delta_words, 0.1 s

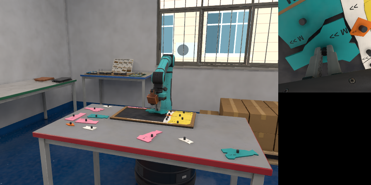R 131 426 1408, 0 100 1, 86 0 -50, 11. Base. Camera 477, 0 21 98, 100 0 0

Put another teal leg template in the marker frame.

R down 6 close 11 B500500500
